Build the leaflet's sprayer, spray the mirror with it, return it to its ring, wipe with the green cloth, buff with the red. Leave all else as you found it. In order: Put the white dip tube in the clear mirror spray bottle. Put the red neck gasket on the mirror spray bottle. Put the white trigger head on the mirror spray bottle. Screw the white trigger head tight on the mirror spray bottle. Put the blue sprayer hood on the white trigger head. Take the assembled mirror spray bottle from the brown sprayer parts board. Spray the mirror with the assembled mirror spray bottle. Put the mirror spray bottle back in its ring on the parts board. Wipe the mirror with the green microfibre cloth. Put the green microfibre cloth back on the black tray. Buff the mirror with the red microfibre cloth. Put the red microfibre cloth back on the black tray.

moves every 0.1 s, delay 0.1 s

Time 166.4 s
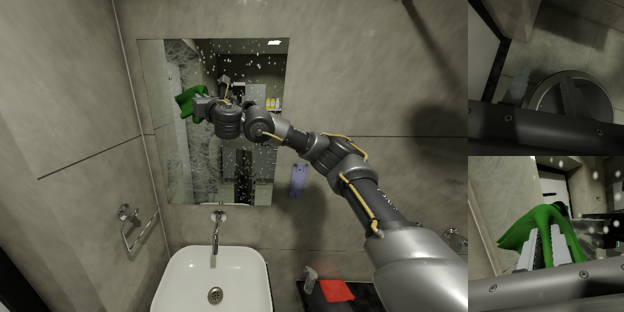C522 R470496400452471583587499549016e568536350 L435740255496585553600500507044e404645177 E476522

R504442507507502505500
R503444508507501504500
R503442507508501504500
R506447507508502505500
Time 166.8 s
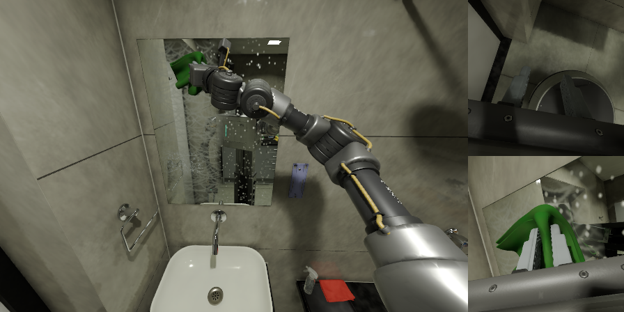C522 R470471399455460579587499549016e563526347 L434740255496585553600500507044e404645177 E476522

R520465507
R534488507
R544499508
R544507508500502500500
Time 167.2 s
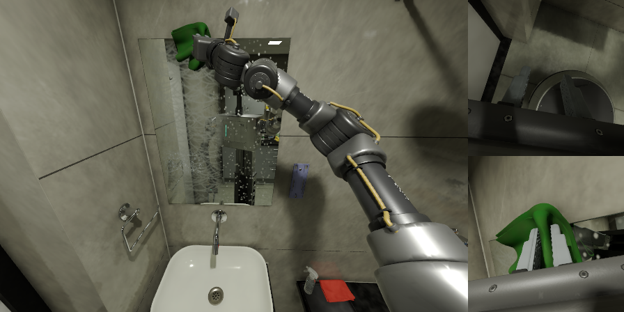C522 R478459399457453577587500549016e571524345 L435740255496585553600500507044e405645177 E476522

R530526508497502498500
R512547509494502497500e520516502
R501560510492502496500
R498562510492501495500
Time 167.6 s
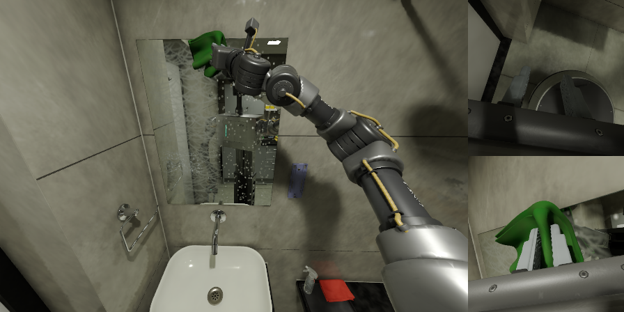C522 R487471399456458580588500548016e579531346 L434740255496585553600500507044e403645177 E476522

R500562510492501495500
R502563509492501496500
R503563509492502496500
R502563510491502495500
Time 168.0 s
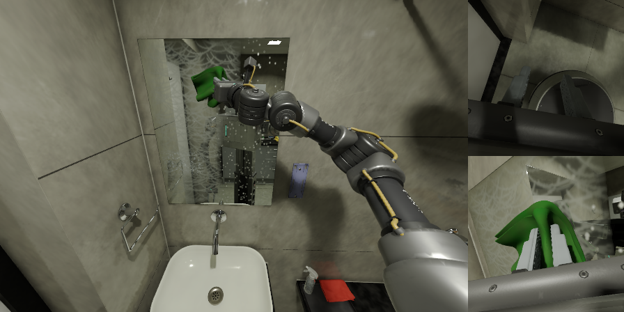C522 R486495399454469583588500548016e584540348 L434740255496585553600500507044e404645177 E476522

R501563509491501495500e508519502
R500564509492501496500e508519502
R501564509492501496500
R502565509492501495500
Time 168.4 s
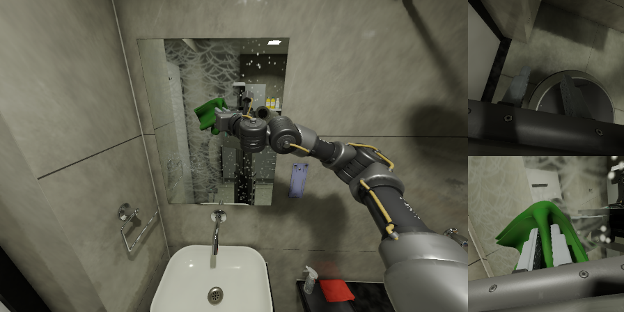C522 R486520399453481586588500548016e588549348 L435740255496585553600500507044e404645177 E476522

R502565509492502495500
R502565509492502496500
R502565509492501496500
R502565509492501495500e504520499
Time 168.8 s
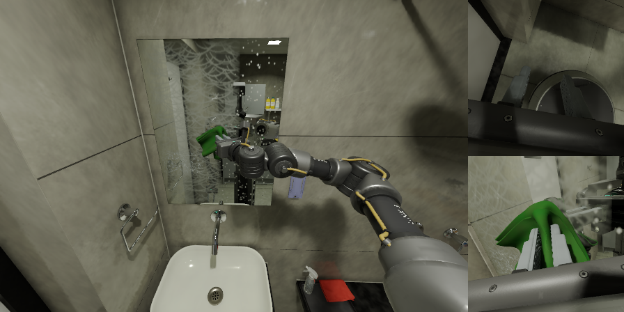C522 R486545400452493587588500548016e590559348 L434740255496585553600500507044e404645177 E476522

R502566509492502495500e501519499
R502565508492502496500e500520500
R502565508492501496500
R502566508492501496500
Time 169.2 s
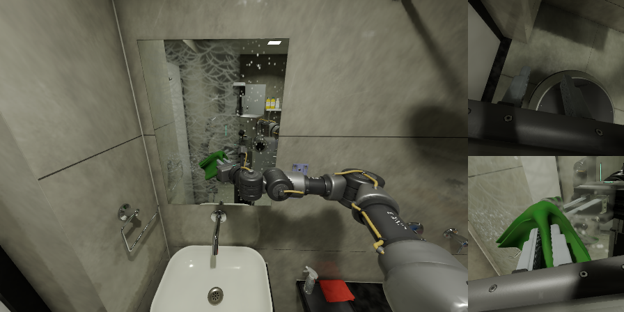C522 R486570400452506587588500548016e590567348 L434740255496585553600500507044e403645177 E476522

R503564507492502496500
R503564507492502496500
R503563507492501496500e494520499
R503562506492501496500e493518499
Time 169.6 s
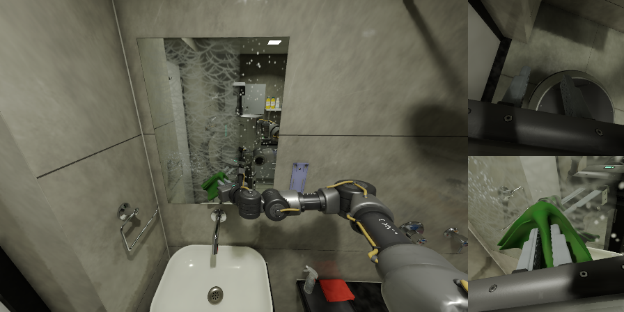C522 R486596400452518586587500548016e589576347 L434739255496585553600500507044e404644177 E476522

R503562506492502495500
R503560506492502495500
R503539506
R503516506
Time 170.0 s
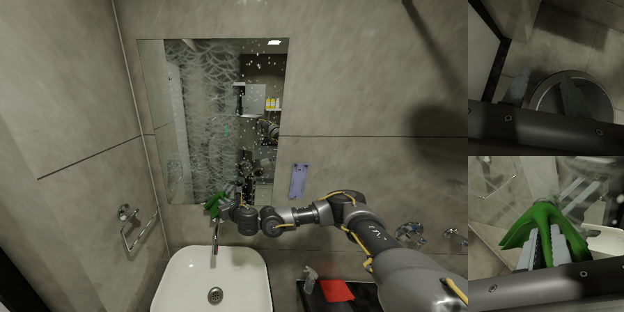C522 R486619399454529584588500548016e586584346 L434740255496585553600500507044e404645177 E476522

hold
hold
hold
hold
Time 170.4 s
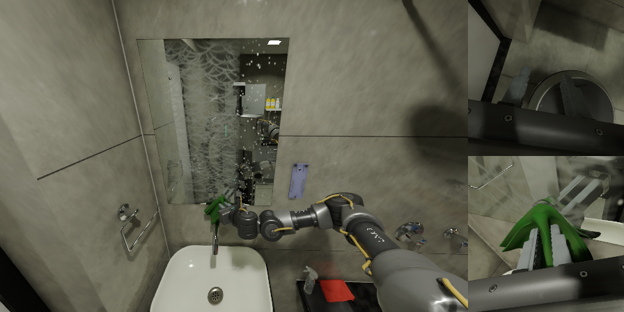C522 R486621399454530584588499548016e586584346 L434740255496585553600500507044e404645177 E476522

hold
R522504506
R542504506499502500500
R553502505
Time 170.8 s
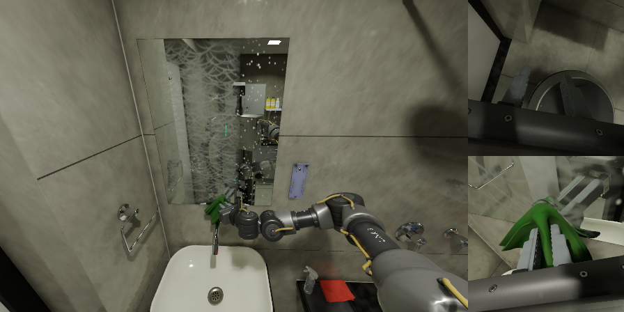C522 R492621399454530584588499548015e593583344 L435740255496585553600500507044e405645177 E476522

R552496505501503501500
R535476506504502502500e528485489
R514455507506502503500
R502443507507502504500
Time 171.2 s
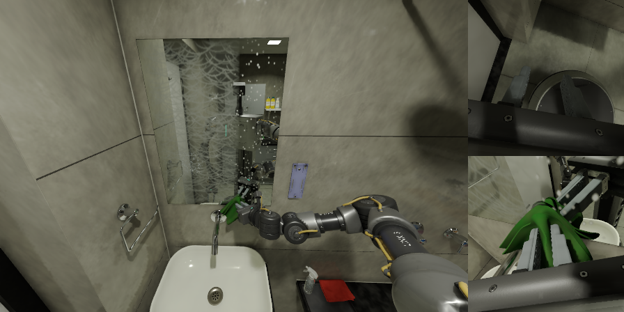C522 R506615399454527585588500548016e604577339 L434740255496585553600500507044e403645177 E476522

R499440507508502504500
R501439508508501504500
R503440508508501505500
R504439508508502505500e503476501
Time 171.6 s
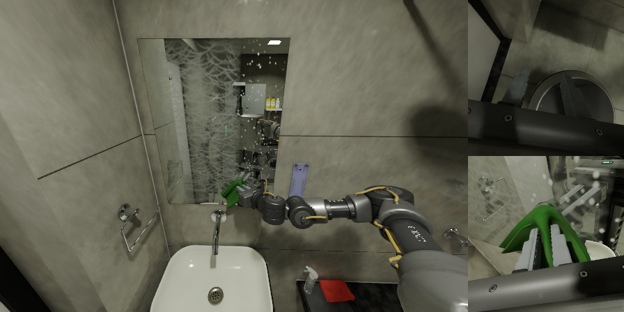C522 R507590399453516587588499547016e609570338 L435740255496585553600500507044e404645177 E476522

R503439508508502505500
R501439508508502504500
R501438508508502504500
R502437508508501505500
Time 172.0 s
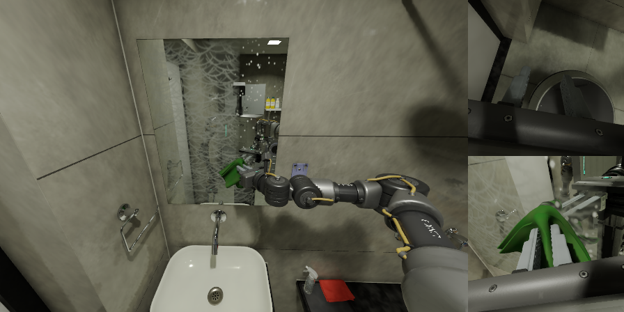C522 R506565399453504588588499547016e609560338 L434740255496585553600500507044e404645177 E476522

R503438508508501505500e498474500
R504439508508502504500
R503438508508502504500
R502440508507502504500
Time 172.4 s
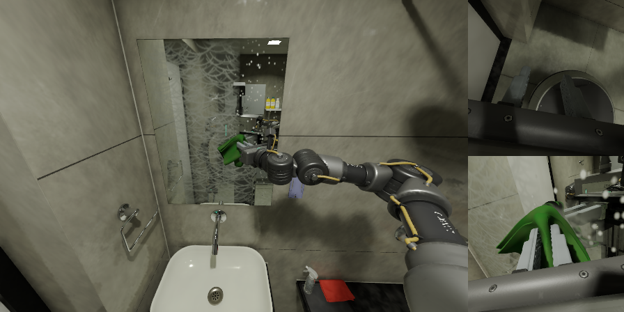C522 R507539399453491588588499547016e608550338 L434740255496585553600500507044e404645177 E476522

R502441508507502505500
R503441507508502505500
R503440507508501504500e492479500
R503442508508501504500e491478500
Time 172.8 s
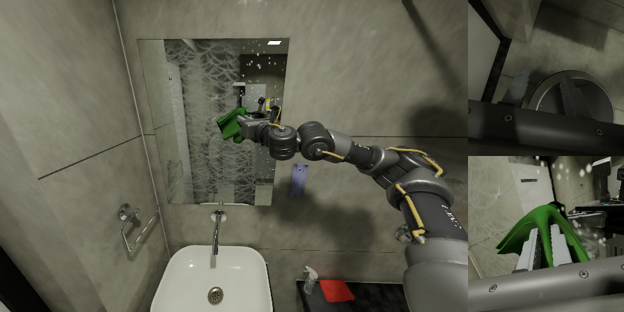C522 R507514399454479586588500547016e605541338 L435740255496585553600500507044e404645177 E476522

R503442507508502504500
R502443507508502505500
R502442508508501505500
R502444508507501504500
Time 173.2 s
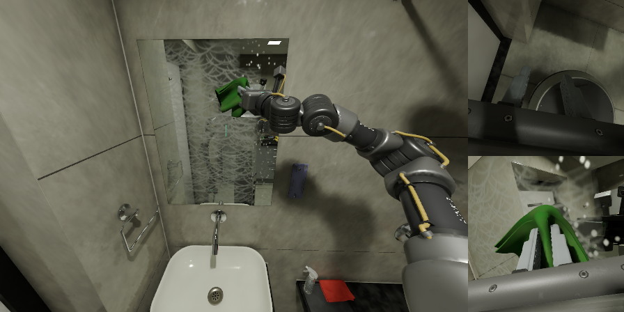C522 R507490399456467583588500547016e601534339 L434740255496585553600500507044e404645177 E476522

R503442507508502504500e486479499
R503443507508502504500
R506448508507501504500
R523466507505501503500
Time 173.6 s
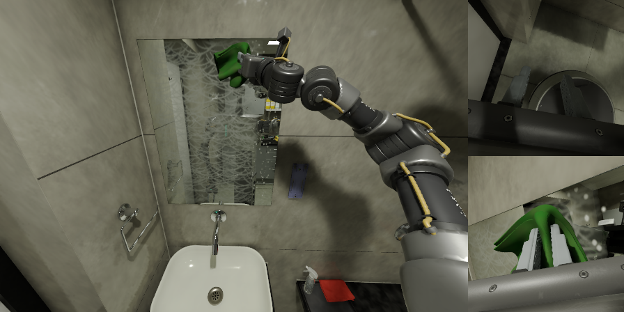C522 R507465398458456579588499547016e595525338 L434740255496585553600500507044e404645177 E476522

R543487507502502502500
R556499507501503501500
R555507507499503500500
R536528508496502498500e528515488
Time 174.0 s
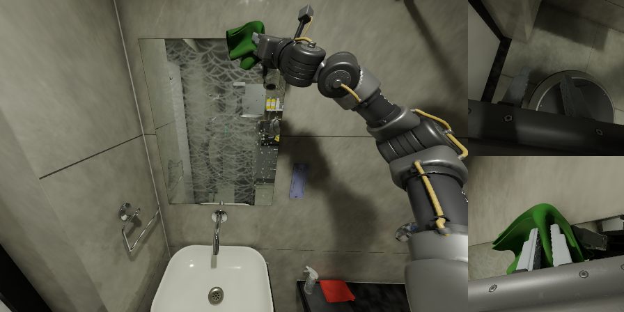C522 R523459398459453578589500546016e607529333 L435740255496585553600500507044e404645177 E476522

R514549509494501497500e523518491
R500560510493501496500
R498562510492501496500
R500562510491501495500
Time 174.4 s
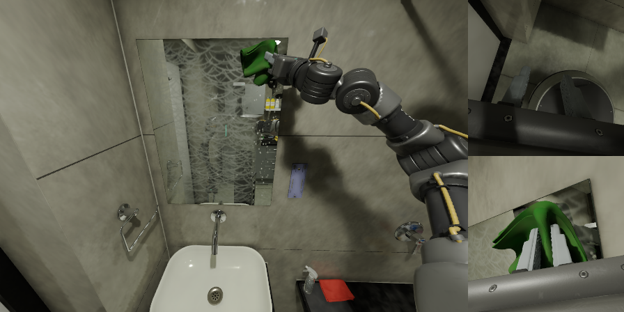C522 R528477398458460582589500546016e615537330 L434740255496585553600500507044e404645177 E476522

R502563510491502495500
R503564509491502496500
R502564509491501496500e512516494
R500564510492501496500e511515494
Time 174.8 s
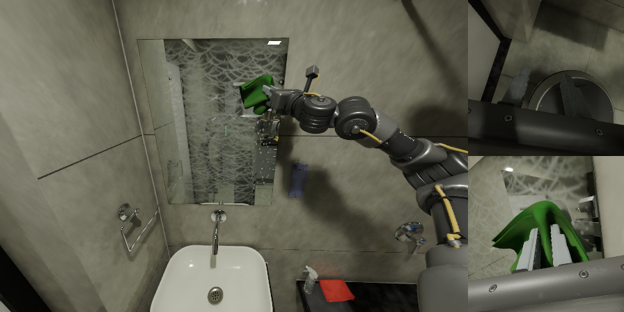C522 R528501398457472586589500545016e620544328 L434740255496585553600500507044e403645177 E476522

R500564509492501496500
R501565509491501496500
R502564510491501496500
R502565509492501495500
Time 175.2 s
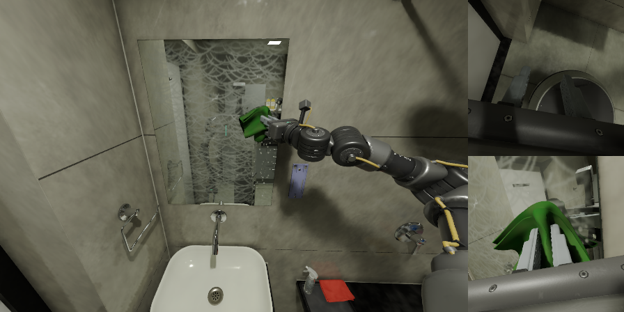C522 R528526398455484588589500546016e624552326 L435740255496585553600500507044e404645178 E476522

R502565509492501495500
R501565510492502496500
R501566509491502496500e501515501
R502566509491502496500e500512501
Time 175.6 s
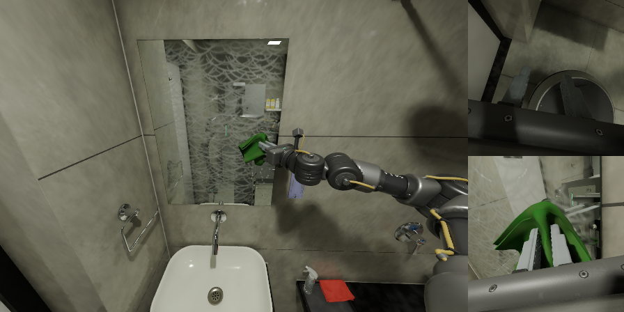C522 R527552399454496589589500546015e626559325 L434740256496585553600500507044e404645178 E476522

R503565509492501496500
R503565508492501496500
R503564508492502496500
R503564507492502496500
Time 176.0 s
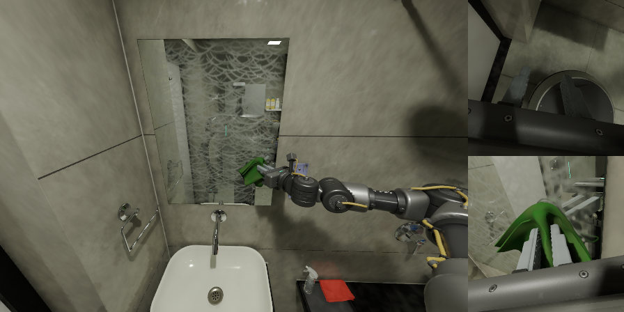C522 R528577399454509588589500546015e625566325 L434740256496585553600500507044e404645178 E476522

R503564507492502496500
R502564507492501496500e491516507
R502562507492501496500e489514509
R503563506492502496500
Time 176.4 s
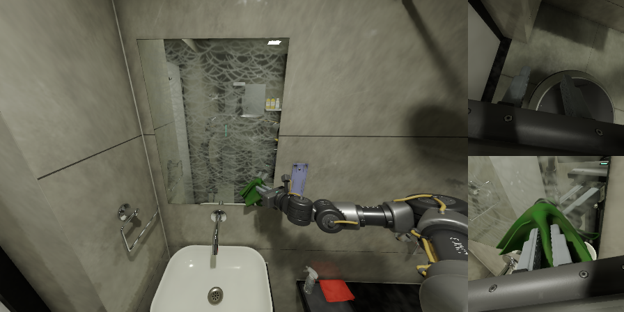C522 R528602399455521587589500546015e622572327 L434740255496585553600500507044e404645177 E476522

R500558506493502496500
R482538507495501498500
R466516507
R472504507
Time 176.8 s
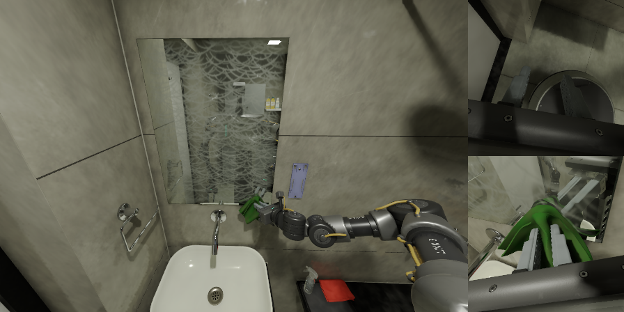C522 R523621398456530585589500546015e614579333 L434740255496585553600500507044e403645177 E476522

R488501507
R498500506500500500500
hold
hold
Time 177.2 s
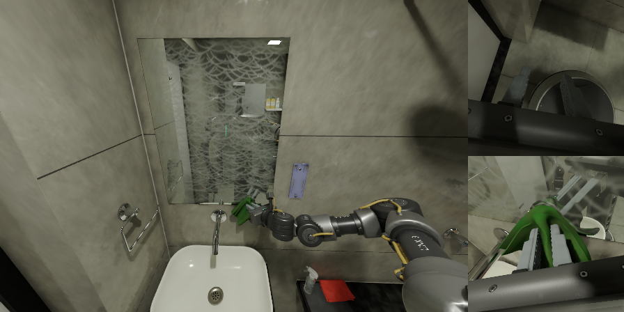C522 R518621398456531585589500546015e612579334 L435740255496585553600500507044e404645177 E476522

hold
hold
hold
hold
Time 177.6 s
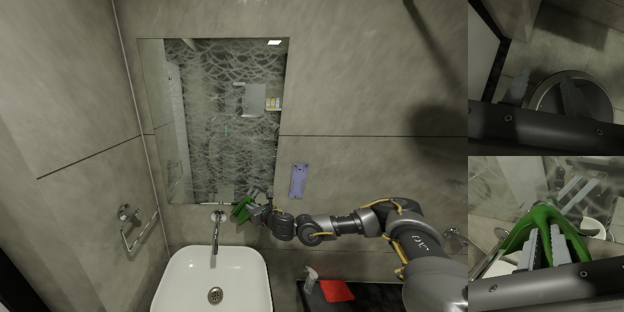C522 R518621398456531584589500546015e612579334 L434740255496585553600500507044e404645177 E476522

hold
R506500492
R513502478
R525513474498502501500
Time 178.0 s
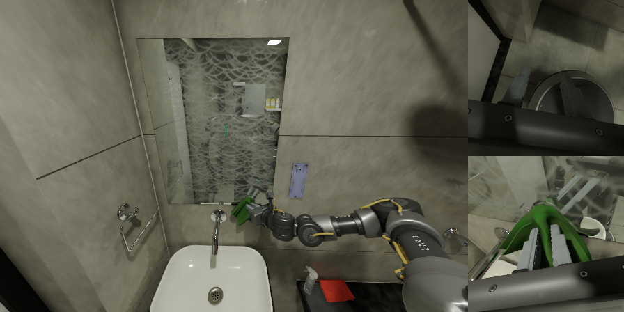C522 R519621395456531585589500546015e615580331 L435740255496585553600500507044e404645176 E476522

R537521478496503503500e521503481
R543526480496504503500
R543526481496504503500
R542527483495504503500
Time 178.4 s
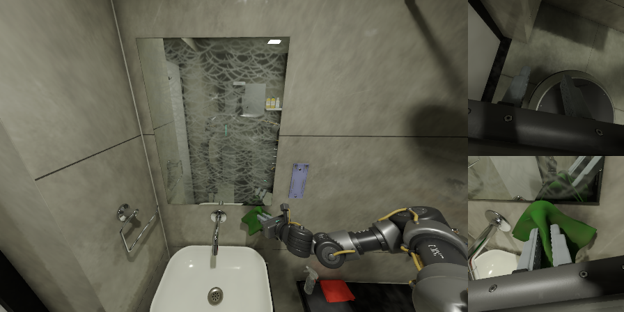C522 R534631386459534585591505542015e624582322 L434740255496585553600500507044e404645177 E476522

R542527483495503502500
R543527483496503502500
R543526482496504502500
R543525483496505502500
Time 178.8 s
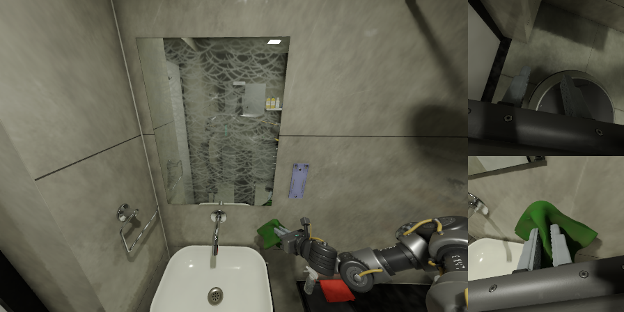C522 R552642378462538584592510537015e632580313 L434740255496585553600500507044e404645176 E476522

R544525483496505501500
R545525484496505500500
R545523485496506500500
R547523486496507498500
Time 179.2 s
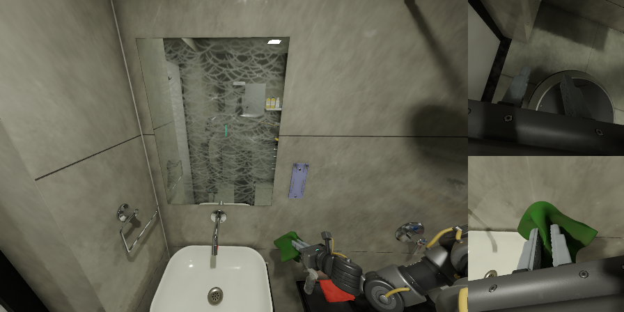C522 R571652371467542584594513530015e637577306 L434740255496585553600500507044e404645176 E476522

R549521487496507497500
R549519488495507496500
R551518488493508494500
R550519487492508494500
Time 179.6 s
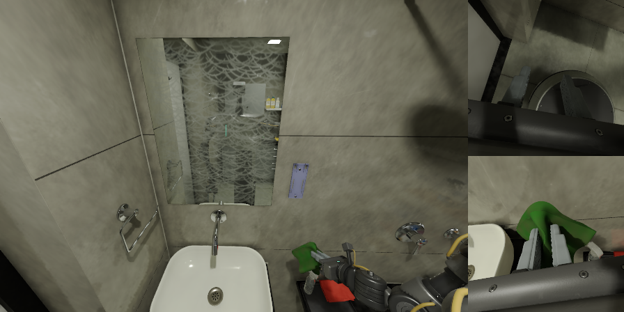C522 R592661366478549584597510520015e641573301 L434740255496585553600500507044e404645176 E476522

R550519486491508494500
R549520485490508494500
R549521484489508495500
R548522483489507496500
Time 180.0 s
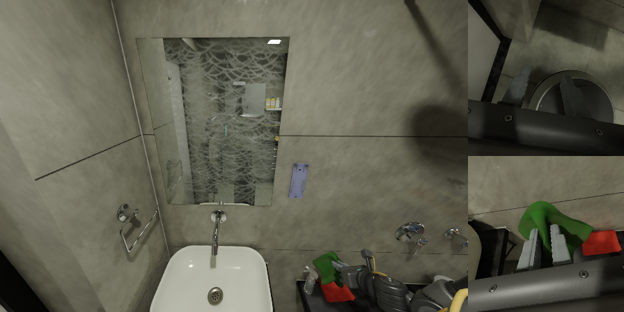C522 R613669359491562578600504508015e643568297 L434740255496585553600500507044e404645176 E476522

R544521484490506496500
R528513490493504497500
R510504496
hold
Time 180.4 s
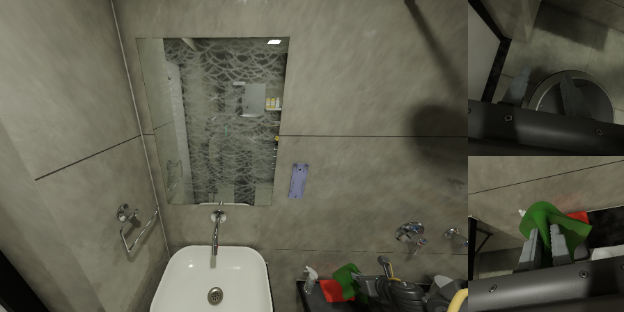C522 R628677354499571571600500501015e644567296 L434740255496585553600500507044e403645176 E476522

hold
hold
R500500500
hold
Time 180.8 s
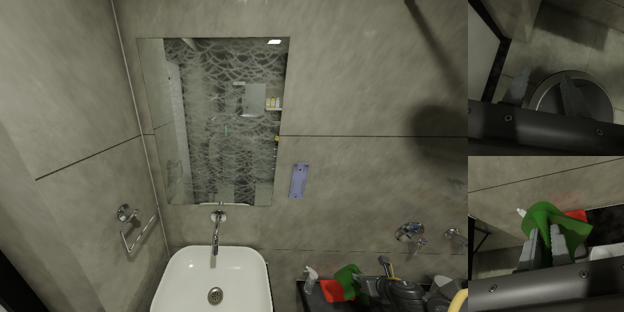C522 R628676354499571571600500501015e644567296 L434740255496585553600500507044e404645176 E476522

R500500500500501500500
hold
R499501500 L500501500
R499504500e501505499 L500504500e500505500
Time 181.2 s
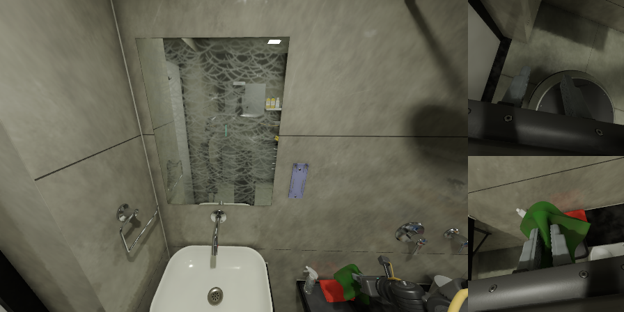C522 R628676354500571571600500500015e644567296 L434740255496585553600500507044e404645176 E476522

R500509500e501510498 L500509500e500510500
R500514500e501514499 L500515500e499515499
R500519499e500519500 L500519500e500519500
R500524499e499523501 L500524500e501522501
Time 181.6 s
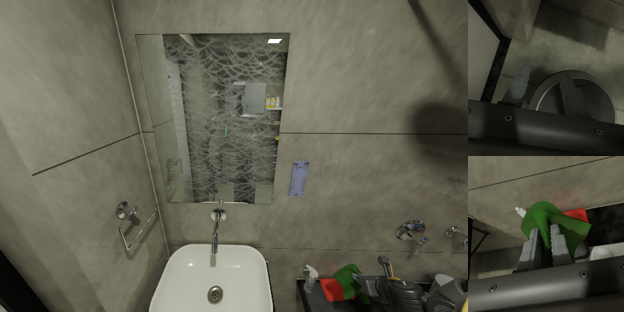C522 R628677354500571571600500500015e644568296 L434740255496585553600500507044e404646176 E476522

R500525501e498525503 L499526500e502522502
R500523500e499523502 L500523500e501521501
R501522500e500522501 L500522500e501521501
R501519500e500520499 L500520500e500520500
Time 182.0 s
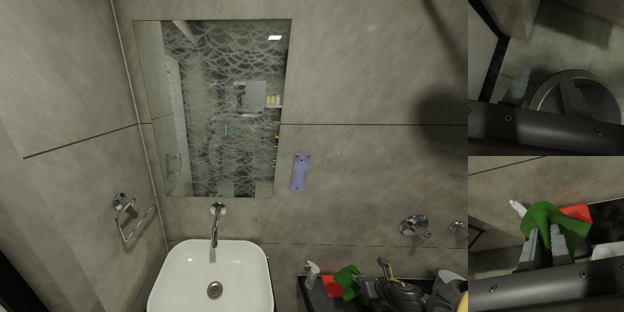C522 R627678354500571571600500501015e643569297 L434742255496585553600500507044e404646177 E476522

R500519500e500520500 L500520500e500520500
R499519499e500520500 L500519500e500520499
R500519499e500520499 L500519500e499520499
R500520500e500520500 L500520500e499520500
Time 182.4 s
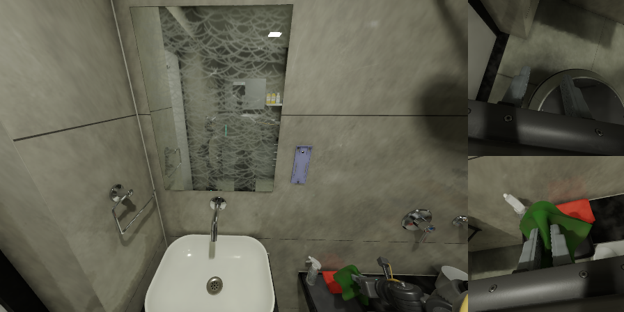C522 R627678354500571571600500500015e643569297 L434742255496585553600500507044e404646177 E476522

R500520500e500520500 L500520500e500521500
R500521500e500521500 L500521500e500521500
R500521500e500521500 L500521499e500521500
R500521500e500522500 L500522500e500521500
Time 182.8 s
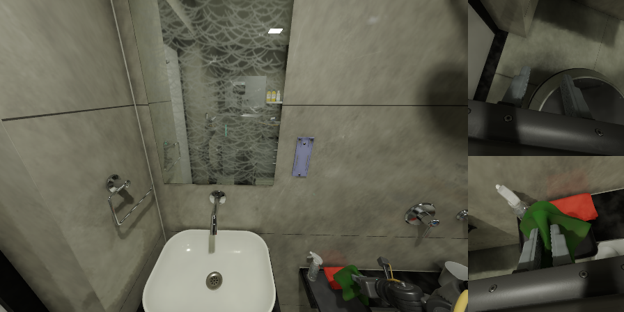C522 R628678354500571571600500500015e643569297 L434742255496585553600500507044e404647177 E476522

R500520500e500521500 L500521500e500521500
R500520500e500521500 L500521500e500521500
R500520499e500520499 L500520500e499520499
R500520500e500520499 L500520500e499521499
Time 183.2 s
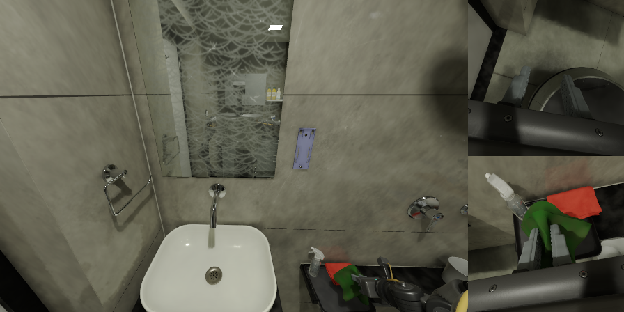C522 R628678354500571571600500500015e643569297 L434742255496585553600500507044e404647177 E476522

R500522500e500522500 L499522500e500522500
R500522500e500522500 L500522500e500521500
R500519500e500520499 L500519500e500520499
R500516500e501517498 L500516500e498519498
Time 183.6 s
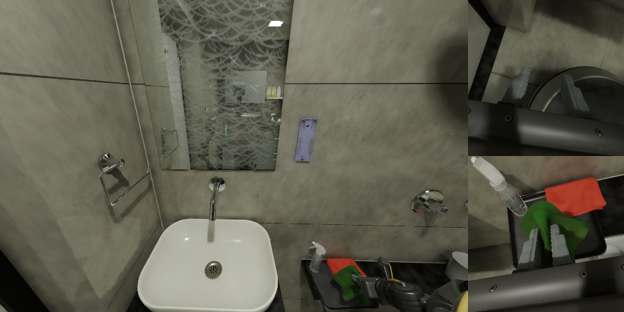C522 R628678354500571571600500500015e643569297 L434742255496585553600500507044e404646177 E476522

R500512499e502513496 L500512499e497516498
R500506499 L500507499e498510499
hold
hold
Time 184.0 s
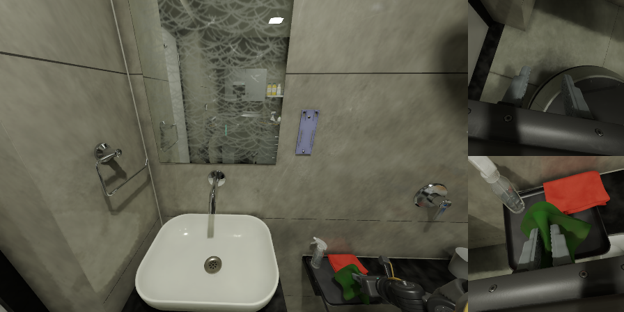C522 R628676354500571571600500500015e644566295 L434740255496585553600500507044e403645176 E476522

R500501500
hold
hold
hold
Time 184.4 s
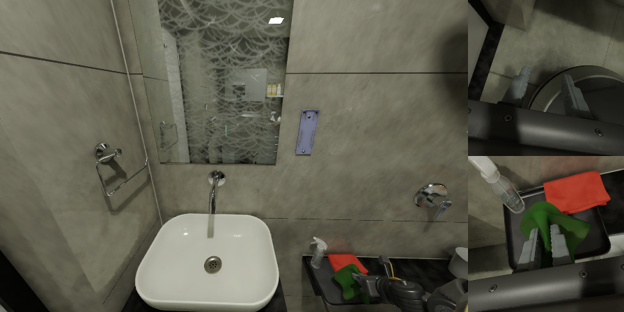C522 R628676354500571571600500500015e644567295 L434740255496585553600500507044e404645176 E476522

hold
hold
R500513503
R500526506
